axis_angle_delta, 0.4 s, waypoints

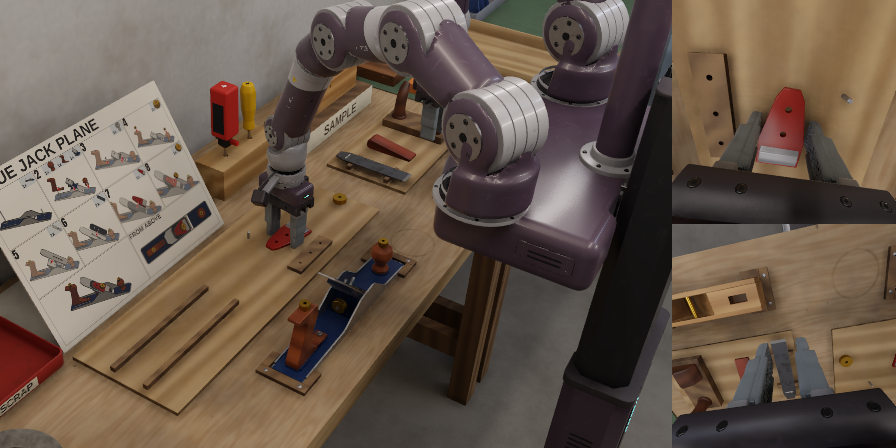R 319 -257 1016, 0 0 -100, 0 100 0, 28. L 473 25 870, 0 0 -100, 99 -15 0, 49. Base. Camera -217 1101 1836, 38 -71 -59, -86 -51 5

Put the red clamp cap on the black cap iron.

right position: 0.0 0.0 0.0
left position: -0.6 0.2 1.3; rotation: 0.47 -0.88 -0.09 0.1; gripper: 3.9
base: 0.0 0.0 0.0
